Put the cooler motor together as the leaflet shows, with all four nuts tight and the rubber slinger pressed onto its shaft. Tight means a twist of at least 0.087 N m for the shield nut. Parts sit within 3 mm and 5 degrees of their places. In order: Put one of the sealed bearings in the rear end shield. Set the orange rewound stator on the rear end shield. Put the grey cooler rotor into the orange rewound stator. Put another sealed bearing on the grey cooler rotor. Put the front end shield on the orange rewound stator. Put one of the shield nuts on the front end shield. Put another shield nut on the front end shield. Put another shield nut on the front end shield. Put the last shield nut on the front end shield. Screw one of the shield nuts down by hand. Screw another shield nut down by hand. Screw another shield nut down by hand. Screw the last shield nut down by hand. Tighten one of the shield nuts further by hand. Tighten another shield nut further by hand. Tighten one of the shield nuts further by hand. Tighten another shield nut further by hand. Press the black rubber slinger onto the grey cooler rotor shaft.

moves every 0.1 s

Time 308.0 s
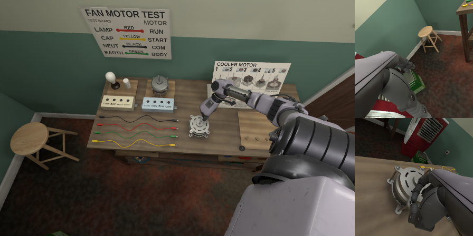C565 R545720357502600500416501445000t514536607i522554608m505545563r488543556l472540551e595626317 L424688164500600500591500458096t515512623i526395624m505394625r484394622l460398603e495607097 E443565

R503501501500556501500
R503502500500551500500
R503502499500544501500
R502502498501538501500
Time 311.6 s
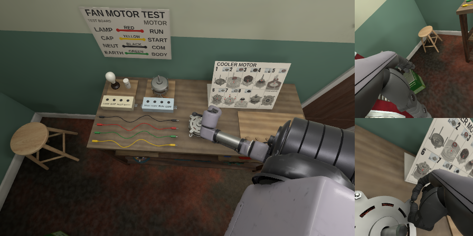C565 R548720356499600500546501589000t515537607i522555608m505544572r489540564l473538557e592644280 L424688164500600500591500458096t515512623i526395624m505394625r484394622l460398603e495607097 E443565

Rm500500497r500500497
Rt502506498m500500497r500500497l500500498
Rt502506498m500500497l500500498
R499501498500500500500t502507498m500500497r500500497l500500498
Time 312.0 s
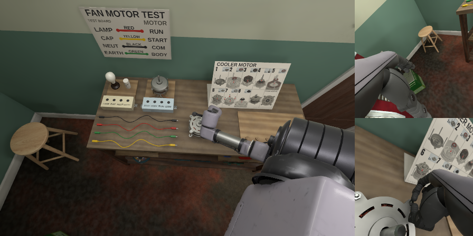C565 R548719356499600500546501589000t514537607i521553607m505544568r489540560l473538555e592644280 L424688164500600500591500458096t515512623i526395624m505394625r484394622l460398603e495607097 E443565

Rm500500497l500501498
Rm500500497r500501497l500501498
R499503499500508500500m500500497l500501498
R498503500500518500500
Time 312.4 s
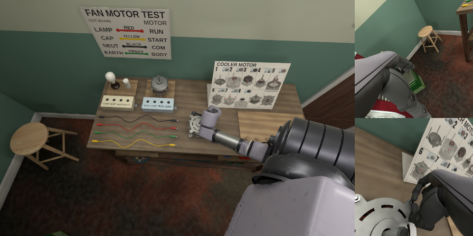C565 R548719356499600500553500585000t514537608i521553607m505544564r488541557l473539552e591645280 L424688164500600500591500458096t515512623i526395624m505394625r484394622l460398603e495607097 E443565

R497502500500517500500t502505497i500497499m500500499r500500501
Rt502500499i500503501m500500505r500499504l500499503
Rt502495500i501508502m500500509r500499508l500499507
Rt502494501i501509503m500500509r500499508
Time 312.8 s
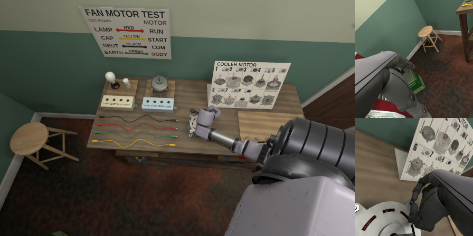C565 R547720356499600500562500578000t515536607i522555606m505543569r489540561l473538555e587646281 L424688164500600500591500458096t515512623i526395624m505394625r484394622l460398603e495607097 E443565

Ri501509504r500500505
Rt500497501i500506503l500500502
Ri500501500m500500501l500500501
hold
R501498500
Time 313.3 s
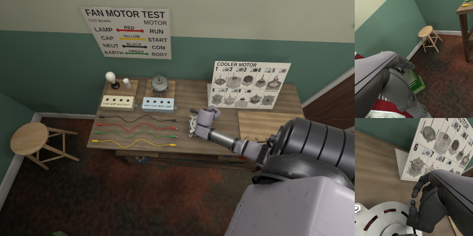C565 R547720356499600500562500578008t515531608i522563610m505544574r489540566l473538560e587646281 L424688164500600500591500458096t515512623i526395624m505394625r484394622l460398603e495607097 E443565

R501494500
R500488501
R499484501
R499487501
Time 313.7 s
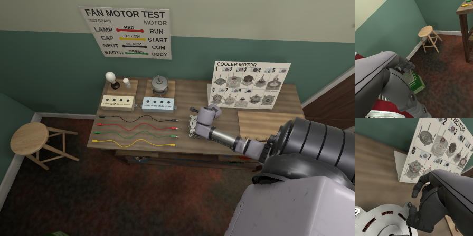C565 R547716356499600500562500578008t515530609i522563609m505544574r489540566l473538560e589645282 L424688164500600500591500458096t515512623i526395624m505394625r484394622l460398603e495607097 E443565

R500495500
hold
hold
R500503501500489500500
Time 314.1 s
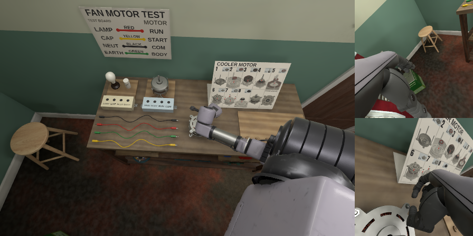C565 R547714357499600500562500578008t515530609i522563609m505544574r489540566l473538560e590645282 L424688164500600500591500458096t515512623i526395624m505394625r484394622l460398603e495607097 E443565

R500506501500477500500
R502507501500471499500
R501507501500473500500
R500507501500483501500
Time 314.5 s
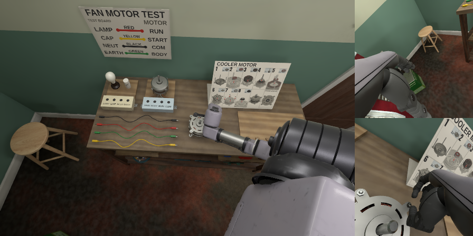C565 R547717357500600500530500595008t515530609i522563609m505544574r489540566l473538560e597642281 L424688164500600500591500458096t515512623i526395624m505394625r484394622l460398603e495607097 E443565

R500508500500493501500
R500507500
R500504500500500500500t500503500i500499500
R500502500t500506500i499495500
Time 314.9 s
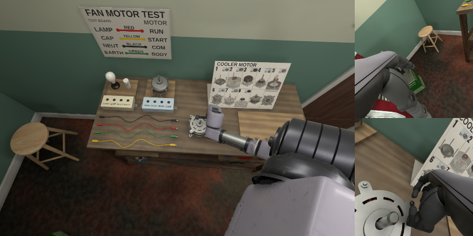C565 R547719357500600499524501597007t515531609i522563609m505544574r489540566l473538560e597642280 L424688164500600500591500458096t515512623i526395624m505394625r484394622l460398603e495607097 E443565

hold
Ri499495500
Rt500497500i499495500
Ri500495500
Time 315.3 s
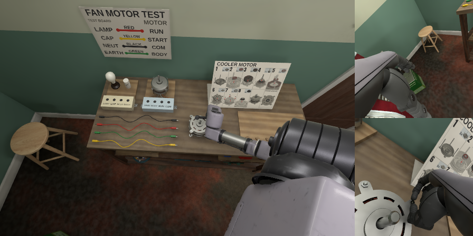C565 R547720357500600500525501597000t515535609i522556610m505544574r489540566l473538560e597642280 L424688164500600500591500458096t515512623i526395624m505394625r484394622l460398603e495607097 E443565

Ri499495500
Rt501505498i500497498
Ri500497497m500500498r500500498l500500499
Rt501507498i500496497l500500498
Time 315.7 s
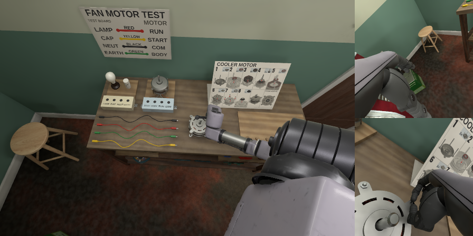C565 R547719357500600500525501597000t515534608i521554609m505544574r489540566l473538559e597642280 L424688164500600500591500458096t515512623i526395624m505394625r484394622l460398603e495607097 E443565

Rt501505499m500500497r500500498
Rl500500498
Rr500500499
Rt501505498i500494497m500500499
R500501500500501500500t500503500i500497500m500500503r500500502l500500503
R500501500500507500500t500505500i500495500
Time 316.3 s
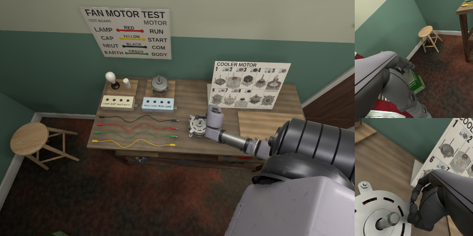C565 R547719357500600500525501597000t515535608i521554610m505544571r489540564l473538557e597642280 L424688164500600500591500458096t515512623i526395624m505394625r484394622l460398603e495607097 E443565

R500501499500514500500l500500502
R500502499500518500500
R500502498500518500500t501507499
R501502498500518500500
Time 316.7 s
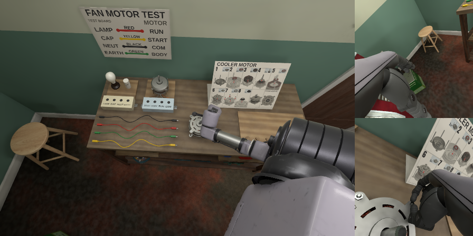C565 R547719357499600500546500589000t513535610i521554611m505544574r489540566l473538560e592644280 L424688164500600500591500458096t515512623i526395624m505394625r484394622l460398603e495607097 E443565

R501503498500518500500
R501503498499518499500t503508498
R501503498499517499500t504512493i499489492m500500499r500500499l500500499
R501503498500511500500t506520488i499481486m500500497r500500497l500500497
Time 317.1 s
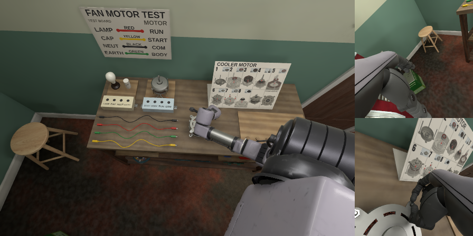C565 R547719357499600500567500574000t512536610i521554612m505544574r489540566l473538559e586647282 L423688164500600500591500458096t515512623i526395624m505394625r484394622l460398603e495607097 E443565

R501503498500504500500t507526483i498476480
Rm500500497r500500497
Rt508525483m500500497r500500497l500500498
Ri498477481l500500498
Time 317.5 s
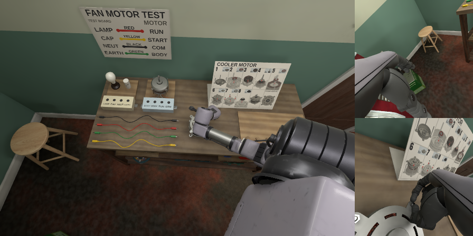C565 R547719357499600500569500572000t510537610i521554611m505544570r489540562l473538556e585647282 L424688164500600500591500458096t515512623i526395624m505394625r484394622l460398603e495607097 E443565

Rt508518488i499484486m500500499r500500499l500500499
Rt506505496i500497495m500500503r500500503l500500502
Rt505495499i501508498m500500505r500500505l500500504
Rt506493500i501508499m500500505r500500505l500500504
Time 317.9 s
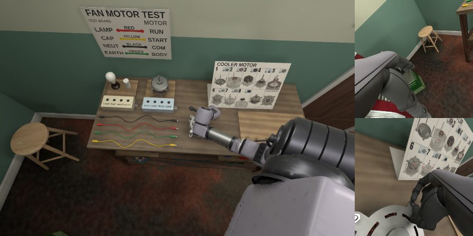C565 R547719357499600500569501572000t512537608i522555609m505544572r489540563l473538557e585647282 L424688164500600500591500458096t515512623i526395624m505394625r484394622l460398603e495607097 E443565

Ri501507501
Ri500503501
Rt500499500i500501500
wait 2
R500499500
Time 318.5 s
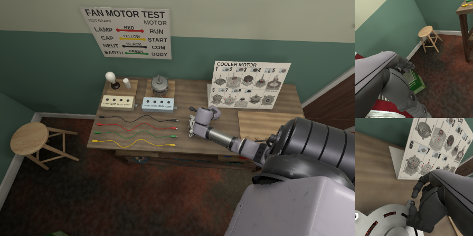C565 R547720356499600500570500572007t515530609i522562610m505544574r489540566l473538560e585647282 L424688164500600500591500458096t515512623i526395624m505394625r484394622l460398603e495607097 E443565

R500496500
R501492500500499500500
R500492501500493500500
R500493501500486500500
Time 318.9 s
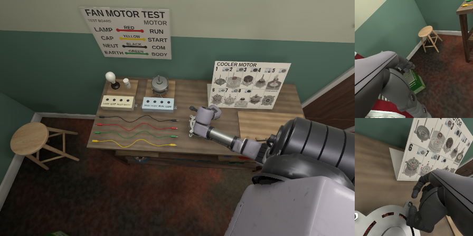C565 R547717356499600500567500574007t515531609i522562610m505544574r489540566l473538560e587646282 L424688164500600500591500458096t515512623i526395624m505394625r484394622l460398603e495607097 E443565

R500493501500483500500
R500494501500484500500
R500496500500490500500
hold
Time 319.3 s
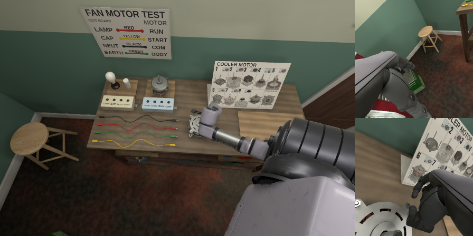C565 R547715357500600500549500587007t515531609i522562610m505544574r489540566l473538560e593644281 L424688164500600500591500458096t515512623i526395624m505394625r484394622l460398603e495607097 E443565

hold
hold
R499504502500488500500
R499508502500478501500
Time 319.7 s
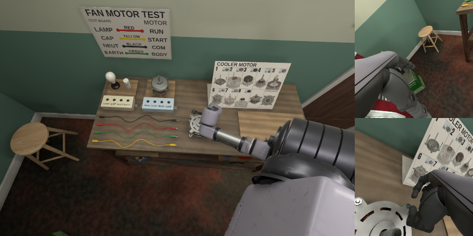C565 R547715357500600500543500590007t515531609i522562610m505544574r489540566l473538560e594643281 L423688164500600500591500458096t515512623i526395624m505394625r484394622l460398603e495607097 E443565

R501510501500483501500
R501509500
R499507500
R499505500t500502500i500498500
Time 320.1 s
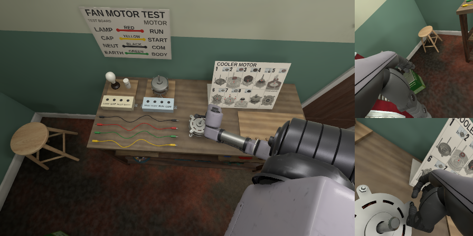C565 R547719357499600500529501596007t515531609i522562610m505544574r489540566l473538560e596642281 L424688164500600500591500458096t515512623i526395624m505394625r484394622l460398603e495607097 E443565

Rt500506500i500495500
hold
Ri500495500
Rt500498500i499495500
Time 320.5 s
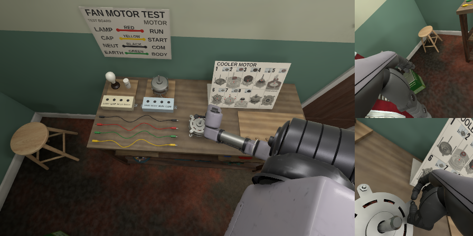C565 R547719357499600500530501596001t515535609i522557610m505544574r489540566l473538560e596642280 L424688164500600500591500458096t515512623i526395624m505394625r484394622l460398603e495607097 E443565

Ri499495500
Ri499495500
Rt501504498i500497498
Rt501506497i500497497m500500498r500500498l500500498
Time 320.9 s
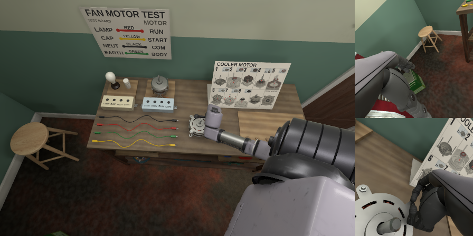C565 R547719357499600500530501596000t515533609i521553610m505544574r489540566l473538560e596642280 L424688164500600500591500458096t515512623i526395624m505394625r484394622l460398603e495607097 E443565

Rt501507498i500496497m500500497r500500497
Rm500500497l500500497
Rt501507498i500494497m500500497r500500497
R501500500500501500500t500503500i500497500m500500503r500500503l500500502
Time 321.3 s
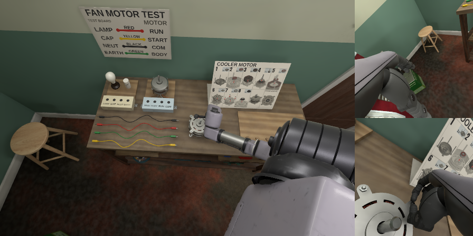C565 R547719357499600500530501596000t515534608i521554610m505544571r489540563l473538557e596642280 L424688164500600500591500458096t515512623i526395624m505394625r484394622l460398603e495607097 E443565

R501501500500507499500t500506500i500496500
R501501499500514499500
R500501499500517500500
R500502499500518500500t501507499
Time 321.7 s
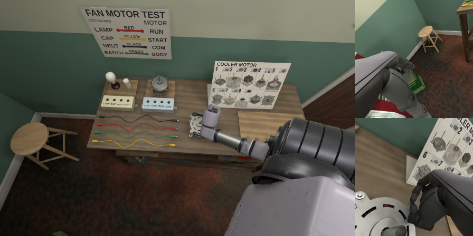C565 R547719357499600500545500589000t514535610i521553611m505544575r489540566l473538559e592644280 L424688164500600500591500458096t515512623i526395624m505394625r484394622l460398603e495607097 E443565

R501502499500518500500
R501502499500518500500t502507498
R501502499500518500500t502508498
R501502499500517500500t503511494i499490493m500500498r500500498l500500499
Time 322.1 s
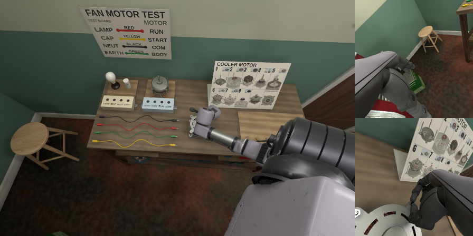C565 R547719357499600500567500575000t513536610i521554612m505544575r489540566l473538559e586647282 L424688164500600500591500458096t515512623i526395624m505394625r484394622l460398603e495607097 E443565

R501502499499510499500t505519488i498482486m500500497r500500497l500500497
R501502499499504499500t507526482i498476480m500500497
R501502499m500500497r500500497
Rm500500497r500500497l500500498
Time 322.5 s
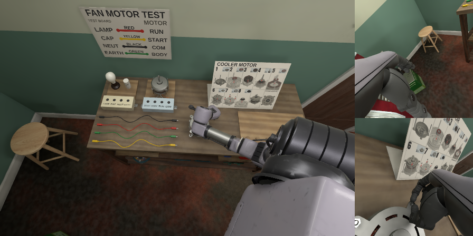C565 R547719357500600500573500568000t512536610i521554611m505544571r489540563l473538556e583647283 L424688164500600500591500458096t515512623i526395624m505394625r484394622l460398603e495607097 E443565

R501502499500500500500t507525483i498477481l500500498
Rt507519488i499484486m500499500r500501500l500500499
Rt505505495i500497494m500500503r500500503l500500503
Rt505495498i501508498m500500505r500500505l500500505
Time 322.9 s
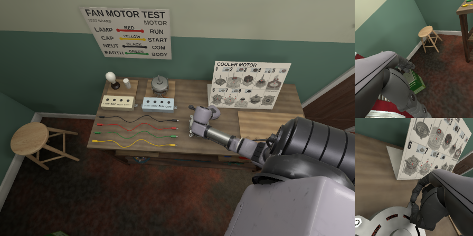C565 R547719357499600500573500568000t512536609i522554610m505543571r489540563l473538557e583647283 L423688164500600500591500458096t515512623i526395624m505394625r484394622l460398603e495607097 E443565

R502501499t504494499i501508499
Rt503494501i501508501
Rt500497501
Ri500501500
R500499500
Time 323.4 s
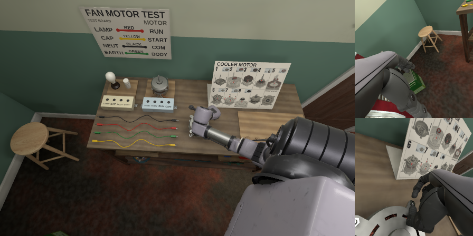C565 R547719357500600500573500568008t516530609i522563610m505544574r489540566l473538560e583647283 L424688164500600500591500458096t515512623i526395624m505394625r484394622l460398603e495607097 E443565

R500496500
R500492500500499500500
R500491500500493500500
R500493501500486500500
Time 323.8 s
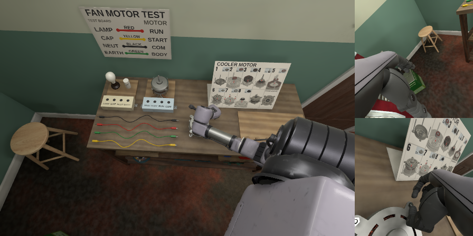C565 R547717357499600500570500571008t515530609i522563609m505544574r489540566l473538560e585647282 L424688164500600500591500458096t515512623i526395624m505394625r484394622l460398603e495607097 E443565

R501494501500483500500
R500494500500484500500
R500496500500489500500
hold
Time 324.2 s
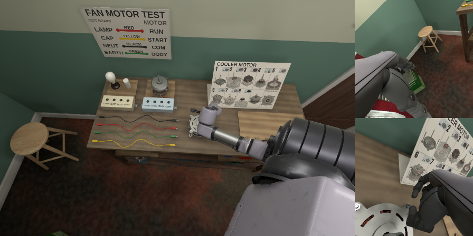C565 R547714357500600500553500585008t515530609i522563609m505544574r489540566l473538560e592644281 L424688164500600500591500458096t515512623i526395624m505394625r484394622l460398603e495607097 E443565

hold
hold
R500487484500501501500
R499475467
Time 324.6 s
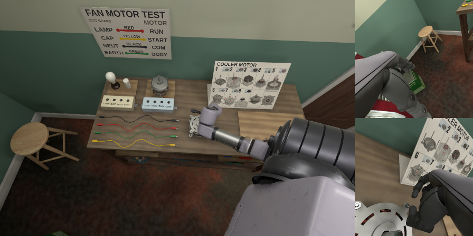C565 R547712355499600500553500585008t515530609i522563609m505544574r489540566l473538560e593644280 L423688164500600500591500458096t515512623i526395624m505394625r484394622l460398603e495607097 E443565

R495476456500502500500
R486482455
R471489462500502500500
R461497472500503500500
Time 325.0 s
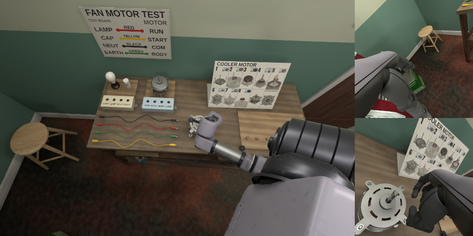C565 R541704337499600500555500583008t515530609i522563609m505544574r489540566l473538560e590646264 L424688164500600500591500458096t515512623i526395624m505394625r484394622l460398603e495607098 E443565

R453507484
R455516494499502500500
R467522499
R483523501
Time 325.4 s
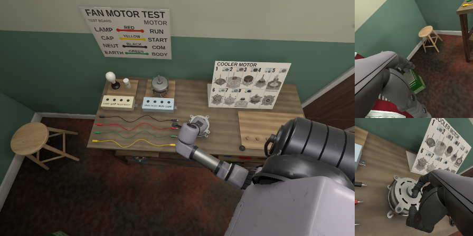C565 R524709333499600500558501581008t515530609i522563609m505544574r489540566l473538560e570651258 L423688164500600500591500458096t515512623i526395624m505394625r484394622l460398603e495607098 E443565

R494516500
hold
hold
R501500500
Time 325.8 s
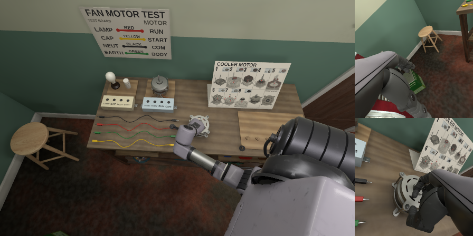C565 R522714333499600500558501582008t515530609i522563609m505544574r489540566l473538560e567652258 L424688164500600500591500458096t515512623i526395624m505394625r484394622l460398603e495607097 E443565

hold
hold
R500506501500498500500
R500511501500496500500
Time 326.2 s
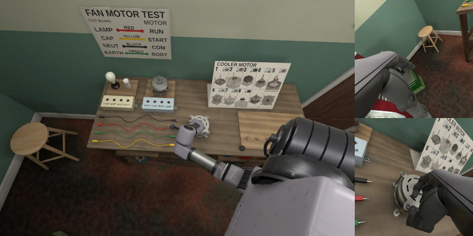C565 R522715333499600500556501583008t515530609i522563609m505544574r489540566l473538560e568652258 L424688164500600500591500458096t515512623i526395624m505394625r484394622l460398603e495607097 E443565

R500512500
R500510500
R499507500500499500500
R500504501
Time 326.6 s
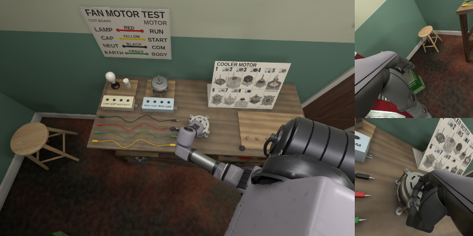C565 R522719333499600500554501584008t515530609i522563609m505544574r489540566l473538560e568652259 L424688164500600500591500458096t515512623i526395624m505394625r484394622l460398603e495607097 E443565

hold
hold
Rt500503500i500498500
Rt500506500i500495500
hold
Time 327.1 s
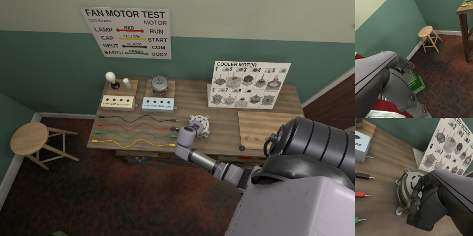C565 R522719334499600500554501584003t515534609i522559610m505544574r489540566l473538560e568652259 L424688164500600500591500458096t515512623i526395624m505394625r484394622l460398603e495607097 E443565

Ri500495500
Rt500498499i499495500
Ri499495500
Ri499495500
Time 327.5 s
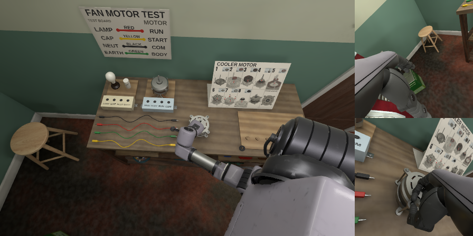C565 R522719334499600500554501584001t515533608i521553610m505544574r489540566l473538560e568652259 L424688164500600500591500458096t515512623i526395624m505394625r484394622l460398603e495607097 E443565

Rt500502499i500498499
Rt501506498i500497497m500500499r500500499l500500499
Rt501507498i500496497m500500497r500500498l500500498
Rt501507498i500495497r500500497l500500497
Rt501507498i500493496m500500497r500500497
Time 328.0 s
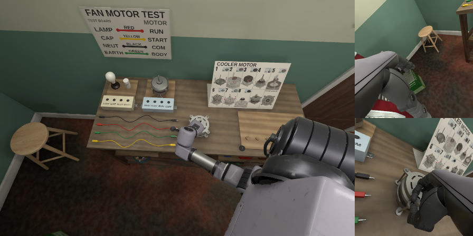C565 R522719333499600500554501584000t515534608i521553610m505544572r489540564l473538558e568652259 L424688164500600500591500458096t515512623i526395624m505394625r484394622l460398603e495607097 E443565

Rm500500498l500501498
Rt501508497i499492495m500500498r500500498
Rt501509497i499491495
hold
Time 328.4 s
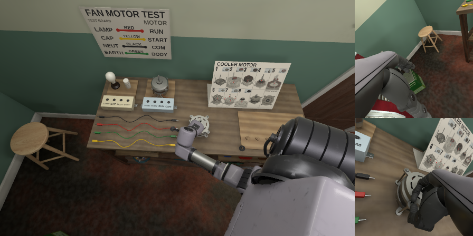C565 R522719334499600500554501584000t515535608i521551609m505544569r489540561l473539556e568652259 L424688164500600500591500458096t515512623i526395624m505394625r484394622l460398603e495607097 E443565

R500501499500501500500t502510496i499491495m500500499r500501499l500500499
R500501499500507500500t502512495i499491495
R500501499500514500500t502513494i499491494m500500499l500500499
R500502499500517500500i499490494m500500499r500500499l500500499
